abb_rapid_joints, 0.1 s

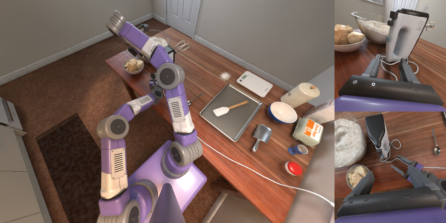R joints 15 38 37 49 109 -106 94, 533 -371 249, -1 -47 -88, -100 4 0, 94. L joints -36 77 28 72 25 -37 120, 503 -420 84, 69 -69 -23, -71 -71 0, 53. Torso joints 20. Camera 17 -45 691, 35 -33 -88, -69 -72 0
T_ROB_R: MoveAbsJ [14.7,38.3,37.3,48.9,108.7,-105.8,94.1], vmax, fine, tool0;
T_ROB_R: g_MoveTo 94.0;
T_ROB_L: MoveAbsJ [-35.5,77.1,28.5,71.7,24.6,-36.6,119.8], vmax, fine, tool0;
T_ROB_L: g_MoveTo 52.8;
Set_torso [20.0];

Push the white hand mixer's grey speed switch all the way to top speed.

T_ROB_R: MoveAbsJ [14.4,37.8,37.4,49.2,109.0,-106.4,94.3], vmax, fine, tool0;
T_ROB_L: MoveAbsJ [-34.2,70.1,29.2,82.8,28.1,-39.8,119.5], vmax, fine, tool0;
T_ROB_L: g_MoveTo 83.3;
